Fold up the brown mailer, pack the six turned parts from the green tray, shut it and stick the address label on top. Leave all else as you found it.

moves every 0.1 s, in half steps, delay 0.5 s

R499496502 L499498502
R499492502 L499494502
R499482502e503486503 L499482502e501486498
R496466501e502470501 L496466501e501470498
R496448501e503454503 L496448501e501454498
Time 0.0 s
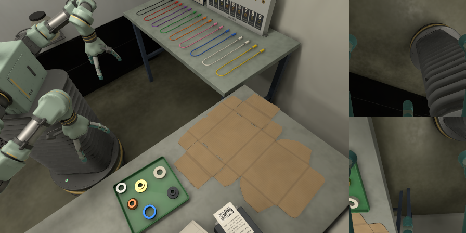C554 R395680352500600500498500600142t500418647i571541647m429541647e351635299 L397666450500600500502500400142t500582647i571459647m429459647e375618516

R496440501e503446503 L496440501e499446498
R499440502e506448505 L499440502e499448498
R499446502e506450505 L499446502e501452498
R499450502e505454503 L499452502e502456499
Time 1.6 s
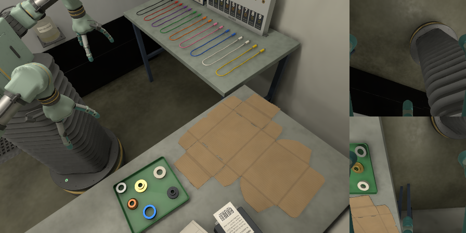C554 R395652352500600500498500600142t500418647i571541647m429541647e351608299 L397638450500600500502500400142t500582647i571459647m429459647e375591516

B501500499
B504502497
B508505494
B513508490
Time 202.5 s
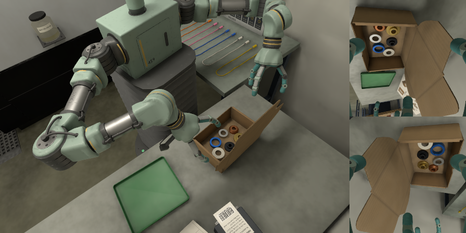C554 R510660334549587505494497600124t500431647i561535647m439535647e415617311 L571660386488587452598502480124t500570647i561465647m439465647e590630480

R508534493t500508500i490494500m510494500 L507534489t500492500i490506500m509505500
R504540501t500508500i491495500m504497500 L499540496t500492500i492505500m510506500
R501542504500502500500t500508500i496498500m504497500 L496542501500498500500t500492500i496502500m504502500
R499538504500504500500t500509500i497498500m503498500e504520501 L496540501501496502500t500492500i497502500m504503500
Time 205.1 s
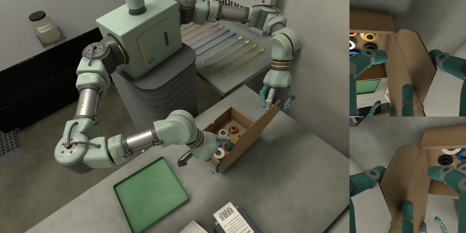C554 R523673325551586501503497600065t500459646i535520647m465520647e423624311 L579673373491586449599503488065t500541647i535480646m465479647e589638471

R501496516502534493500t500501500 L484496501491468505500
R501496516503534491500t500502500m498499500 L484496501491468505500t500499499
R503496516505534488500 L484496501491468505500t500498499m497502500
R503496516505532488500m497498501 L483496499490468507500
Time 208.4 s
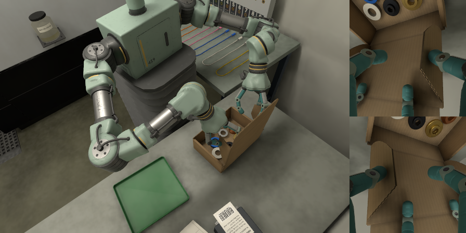C554 R531670344549587496573461557065t500459647i535520647m464521647e441632314 L559670368495587451567539563065t500540646i535480646m464479647e585645457

R466502483479508494500 L530502529489498478500
R463504474472506492500 L538506530485498471500
R469506466468500491500 L540510523484504467500t500499500
R477506465468494491500 L536516516484510467500
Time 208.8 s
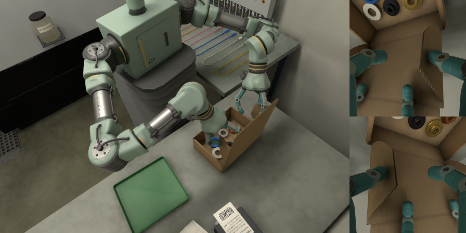C554 R531670344550587496572461557065t500460647i535520647m464521647e441632314 L559670368496587451568539562065t500540647i535480646m464479647e585645457

R486506473473492493500t500499500 L528522510485516471500t500501500
R487502485480492498500t500498501 L519528509486516475500t500502500
R485490498487492500500 L511526507488514481500
R478472504494494502500e486476496 L504520505492512488500t500502500
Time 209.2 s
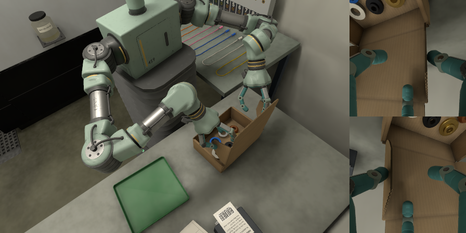C554 R525670340553583482573466559063t500462646i535520647m464521647e437631313 L565670372508583444572534560064t500538646i535480646m464479647e586646464

R468452512497492505500t500499500e481458493 L501510504494506493500
R463440517500488506500
R470434519499480504500
R484432517499472504500 L498496501500500500500
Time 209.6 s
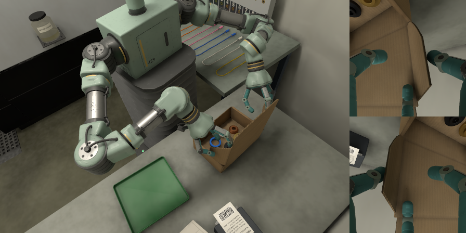C554 R523671335557577472568474568064t500460647i535520647m464521647e432631312 L571675374517574435583524550065t500539646i535480646m464479647e585651475

R498434515499464504500
R508434512499460502500
R510436512499458502500
R514436512496458501500
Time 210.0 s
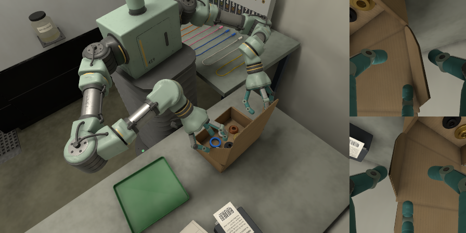C554 R517662337557579475564477573065t500460647i535520647m464521647e428623311 L571677374517572433585523547065t500541646i535480646m464479647e585653477

R522440510496460501500
R535446506496460499500
R552456499493460498500e535478504
R565464495491460497500
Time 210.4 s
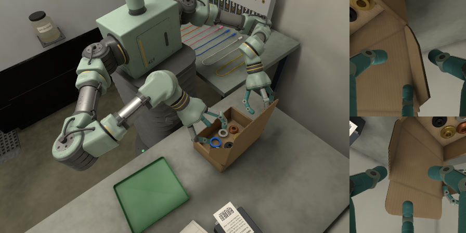C554 R518652340559579487548479585065t500459647i535520647m464521647e425618310 L571677374517572433585523547065t500541646i535480646m464479647e585652477

R572468491489460497500
R574470490489460497500
R574470490489460497500
R567472492490464495500
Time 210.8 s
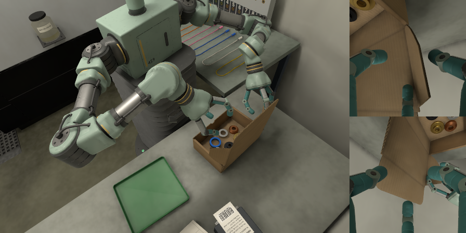C554 R522641342560580500525481595065t500459647i535520647m464521647e426614311 L571677374517572433585523547065t500541646i535480646m464479647e585652477

R553476497493472496500
R535482498493480496500
R516490499
hold
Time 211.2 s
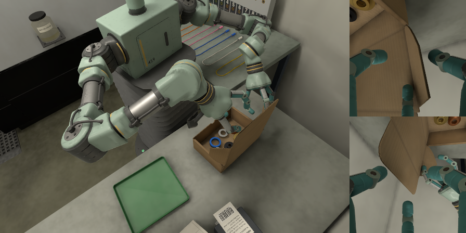C554 R536636340560579510499487599065t500459647i535520647m464521647e435610312 L571677374517572433585523547065t500541646i535480646m464479647e585652477

hold
hold
hold
hold
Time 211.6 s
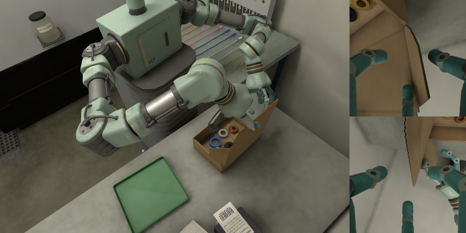C554 R546632339559579517482492598065t500459647i535520647m464521647e445608314 L571677374517572433585523547065t500541646i535480646m464479647e585652477

L500498500
R496498501
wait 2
R498498501
hold
Rt500502500i498499500m502499500
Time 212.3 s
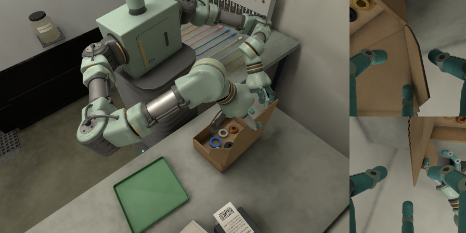C554 R546632339559579517481493598065t500459647i535520647m464521647e445608315 L571677374517572433585523547065t500541646i535480646m464479647e585652477

R498500501t500505500i495497500m505497500
R498502501t500505500 L499498498
R498508501500498500500t500505500i495497500m505497500
R498512499t500505500i495497500m505497500 L499496498
R499514498t500505500i495497500m505497500
R499514498t500505500i495497500m505497500 L500496500
R499514498500498500500t500505500i495497500m505497500
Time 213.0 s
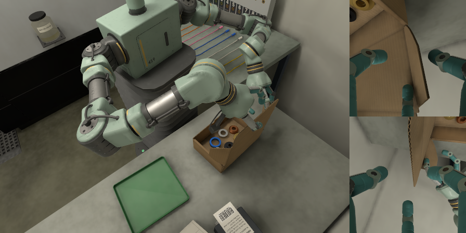C554 R546632339559579517482493598062t500461647i533519647m466520647e445608315 L571677374517572433585523547065t500541646i535480646m464479647e585652477

R499516498t500505500i495497500m505497500 L498498501
R499516498t500505500i495497500m505497500
R498518501t500505500i495497500m505497500
R498516501t500505500i495497500m505497500
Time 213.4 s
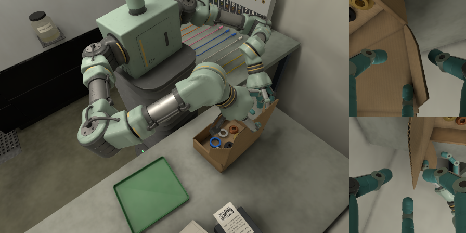C554 R546635338559579517481493598046t500468647i526515647m473516647e445610314 L572677374517572433585523547065t500541646i535480646m464479647e585652477

R496514501t500505500i495497500m505497500
R498508501t500505500i495497500m505497500
Rt500505500i495497500m505497500
R497498503t500505500i495497500m505497500
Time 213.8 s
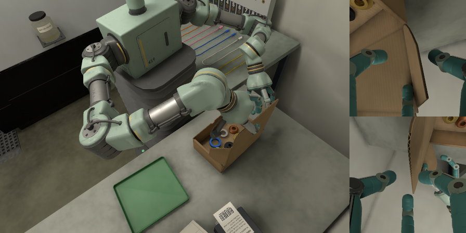C554 R546638338559579518480493598035t500474647i521513647m478513647e445611314 L572677374517572433585523547065t500541646i535480646m464479647e585652477

R494498508t500505500i494497499m505497499
R489498512t500505500i494497499m505497499
R486498515t500505500i495497500m505497500
R484498517t500505500i496497500m504497500
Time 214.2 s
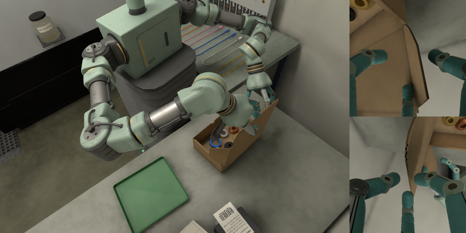C554 R546641338559579518480493598021t500481647i515509647m484509647e445613314 L572677374517572433585523547065t500541646i535480646m464479647e585652477

R482500518t500501500i496497500m504498500
R483502520i496498500m505497500
R482506522t500506497i493496496m507496496
R480510525t500519490i480489484m520489485
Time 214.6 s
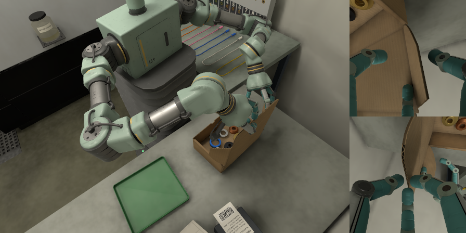C554 R546641339559579518480493598008t500487647i509506647m489506646e444614314 L572677374517572433585523547065t500541646i535480646m464479647e585652477

R478514525502500501500t500529481i468482468m532483469 Lm498501501
R480516523t500532476i463480460m536481462
R484518517t500528480i467482466m532483468 Lm495501501
R489516512t500525483i469483471m530485473 Lm494501501
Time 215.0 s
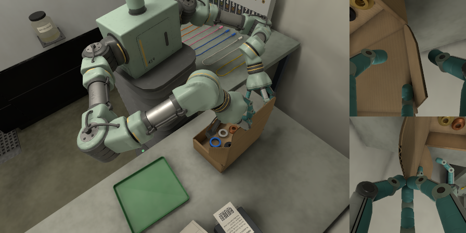C554 R543641341559579518480493598002t500488647i506503647m492504647e443614313 L571677374517572433585523546064t500541646i535480646m466479646e585652477

Ri469483470m530484472 Lm494501501
Rt500495502i501502501m499502501 Lm494501501
Rt500502499i493497496m507497497 Lm494501501
Rt500514491i478488483m522489484
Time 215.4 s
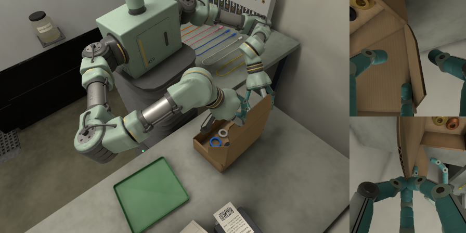C554 R539643346560578518480493598000t500493645i504502645m495501645e440615313 L571677374517572433586523546063t500541646i535480646m469479646e585653477

Rt500526481i466481466m535481466
Rt500528479i464480462m537480462 Lm495501500
L499494502
L497486509
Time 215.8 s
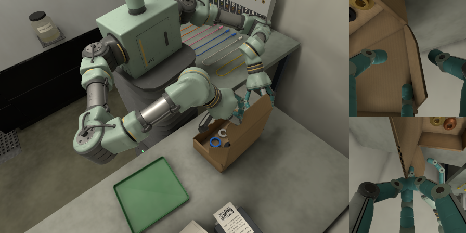C554 R539644347559578518480493598000t500493645i505502646m493503646e440616313 L571677374517572433586523546064t500541646i535480646m466479647e585653477

R497508503 L495474525
R495510504 L494460542499500504500
R493518506501498502500 L498450557500504508500m502500500
R490526509 L506446563500510515500m504499500
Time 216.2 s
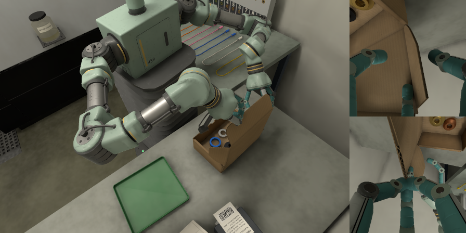C554 R539644347559578518480493598000t500493644i504501645m495501645e440616313 L571677374517572433586523546065t500541646i535480646m465480647e585652477

R487538512 L521454556499516519500
R487546512 L541468538499520523500
R489552512 L560482520498524528500
R490554509i464480461 L573490505498526530500
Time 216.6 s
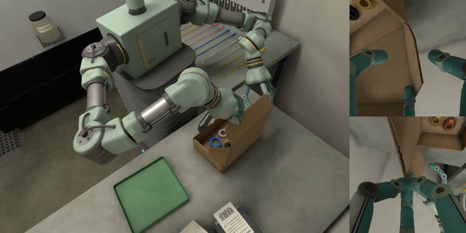C554 R538644347559578518479493598000t500493644i504502645m495502645e440616312 L571671380515572433585525546067t500541646i535480646m461481647e586649482

R492552507 L574498497498526530500
R493544504 L569504488497526530500
R496530501 L555512469497526530500
R496516501t500525481 L537522443496526528500
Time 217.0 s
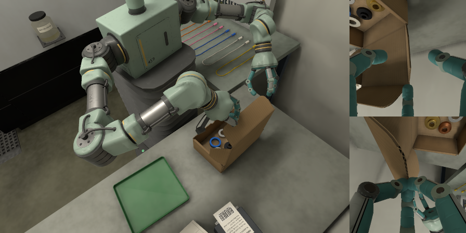C554 R536651350559579519479493597000t500494644i505502646m495502645e438620312 L577665388498573432586536536065t500541646i535480646m465479647e585644494

L519528430497524526500
L507526433498518520500
Ri463479459 L501516456500512513500
L497508478
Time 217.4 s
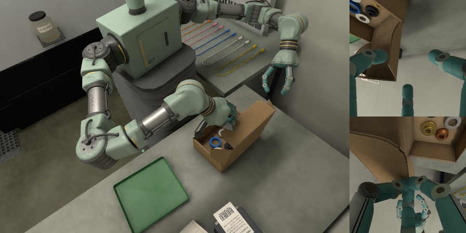C554 R535658351559579519479492597000t500495643i506503647m496503645e437624312 L588665387476570433583551523065t500541646i535480646m465479647e586644493

hold
R498500501
hold
hold
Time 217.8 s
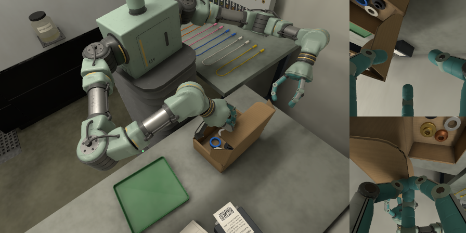C554 R535659351559579519479492597000t500495643i506503647m496504645e437625312 L592670375455563437575565510065t500541646i535480646m465479647e587647474

R499490498t500521484i466481465m531481468 Lt500503500i503499500m498499500
R499478498t500501496i486493486m511493488
R501458496t500474503i518511499m481510500
R502442493499502498500t500467504i531519501m467518502
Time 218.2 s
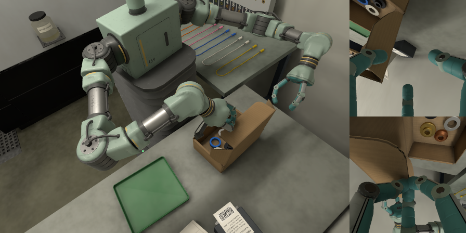C554 R535659351559579519479492597000t500495643i506503647m496504645e437625312 L592671374454563437575565510065t500541646i535480646m465479647e586647472

R505426488t500469505i531519503
R506424486500502500500t500474501i522513502
R498434471504504499500t500489500m491505500
R484456455512508498500t500496500
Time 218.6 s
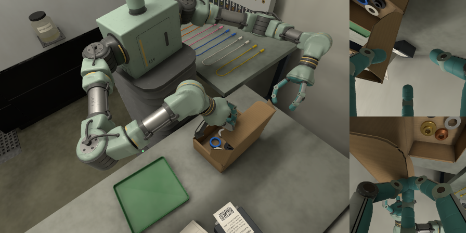C554 R536657351558579519479492597000t500493642i506502645m495503644e437624312 L592671374454563437575565510069t500543646i537479646m463479647e586647472

R461486432520514498500t500502500
R441512415529520498500e415534488
R429528409530522497500
R431534408532522497500t500501500
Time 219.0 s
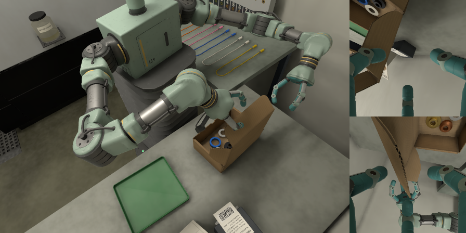C554 R537644348559579518480492598068t500456647i536521647m464520647e439617312 L592671374454563437575565510070t500543646i537479646m463479647e587647473

R440538412533522498500
R451540414535522500500
R461542418536522502500
R466544421536522502500
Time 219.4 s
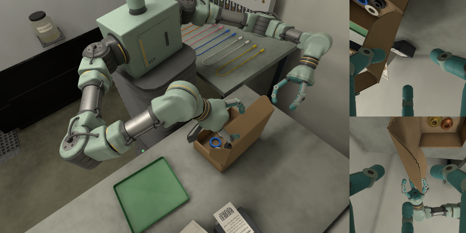C554 R528643334562575524491477597072t500456647i538522647m462521647e425620310 L592671374454563437575565510070t500543646i537479646m463479647e586647473

R473548431534522502500
R480552448532522503500
R497564484526518505500
R513572517520514504500
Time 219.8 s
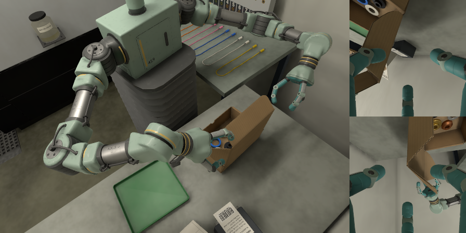C554 R519651318566568530504456590071t500456647i538522647m462521647e412628311 L592671374454563437575565510070t500543646i537479646m463479647e586647473

R521564535512510505500
R521548534507508502500
R511524522502504501500
hold
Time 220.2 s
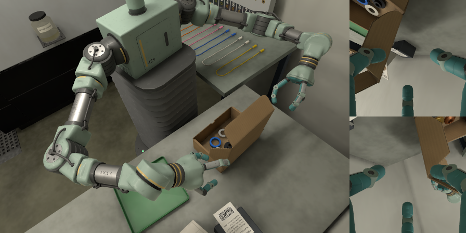C554 R515659307569563535515440579071t500456647i538522647m462521647e410633312 L592671374454563437575565510070t500543646i537479646m463479647e586647473

hold
hold
hold
hold
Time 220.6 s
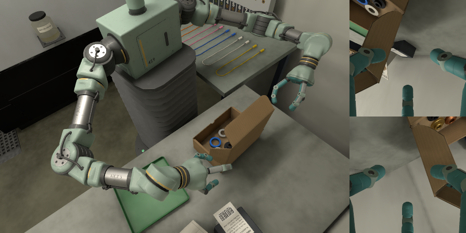C554 R519671313570562535521435573071t500456647i538522647m462521647e411640313 L592671374454563437575565510070t500543646i537479646m463479647e586647473

hold
R501496504
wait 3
R499500511502504501500 L488500502501498502500
R502502520507508504500 L479502500502496506500
R505504530507508504500 L468502499504494507500
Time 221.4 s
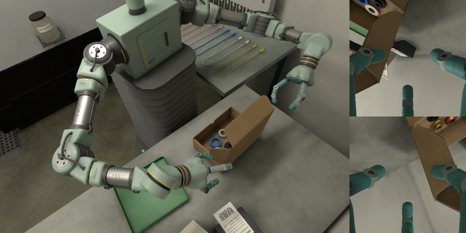C554 R519671313570562535521435573071t500456647i538522647m462521647e411640313 L592671374454563437575565510070t500543646i537479646m463479647e586647473

R506502534507506504500 L462500499504494505500
R508500535 L460500498501496504500
R508498535 L461498497
R512496534 L465498494i500499500
R514496533 L466498491
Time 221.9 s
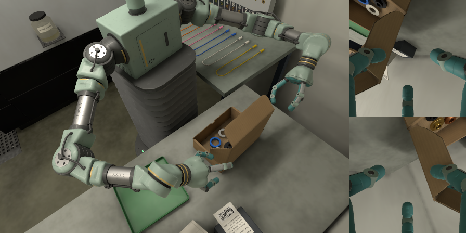C554 R520671314570562535523434571071t500456647i538522647m462521647e411640313 L590671373454563437574566511070t500543646i537479646m463479647e586647473

R517496528 L467496489
R516496526i500501500 L469496486
R515496521 L476496489i501498500
R511496516 L481496491
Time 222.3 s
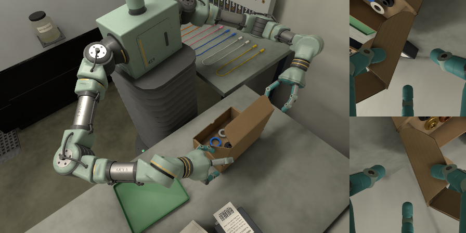C554 R521672320570562535527432568071t500456647i538522647m462521647e411641313 L584671373454562437572568514070t500543646i538479646m463479647e586650475

Ri501502500 L489496497i501497501
R502498506i501503500 Li501496501
L496498501
hold
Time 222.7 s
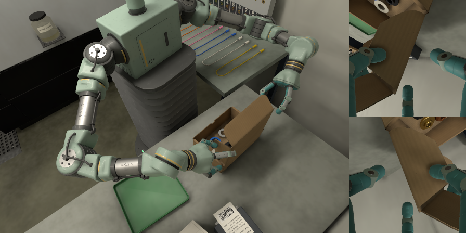C554 R524672325570563535527432568070t500456647i537521647m462521647e413642313 L578671371454562436572568514070t500543646i538480646m463479647e585651474

Ri501503500 Li501496500
hold
Ri501504500
R497498505496498499500 L494496502499504496500
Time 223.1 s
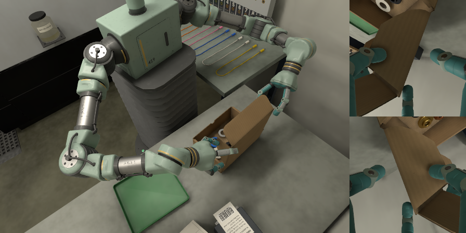C554 R526671327570562535526432568070t500456647i537520646m462521647e415642313 L576671369454562437572568514070t500543646i538479647m463479647e585651473

R498498507493496496500 L493496504496506493500
R494500514490494495500 L486500510493508492500
R487506521493494496500 L482506518494508493500
R480514529493494496500 L476514524496506493500
R476520532493494496500 L473518529496506495500
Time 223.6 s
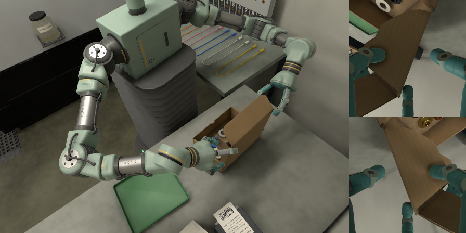C554 R526672327570562535526432568071t500456647i538521646m462521647e415642313 L576671369454562437572568514071t500543646i538478647m463479647e585651473

R473526535493494496500 L470526532496504495500
R473530535495494497500i501501501 L468532533494506495500i500499500
R474536537495494497500 L468538533496506493500i500500501m501500499
R473540535493494498500i501500501m501501500 L472540531496506493500
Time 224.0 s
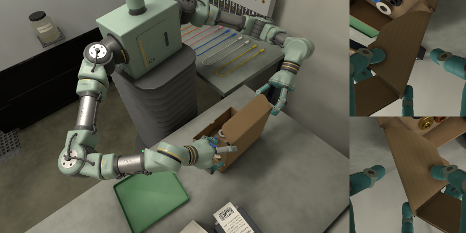C554 R525672329570563535522435572071t500456647i537523646m462521647e414642313 L574672371453562437575565509071t500543646i538477646m463479647e585652475

R472544533493494496500m502501500 L474544531496506493500m502500499
R474544531493494496500i500499500 L476546530494506495500i500501500
R476548526493494496500 L479548527494506495500m503500500
R480548523493494498500m503499499 L480548523496506495500
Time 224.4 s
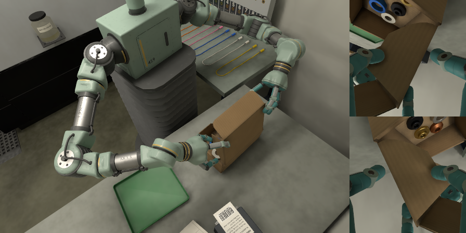C554 R521677335570562534518438576072t500456647i538523646m461521647e409645315 L569677376453562437578563504072t500543646i538477646m461478647e583655481

R482544518i499500500m504499499 L485544519498506494500
R488534514498496499500m505498499 L488534514m504501500
R492520507498498499500 L494520508499502498500
Li500498500m504502500
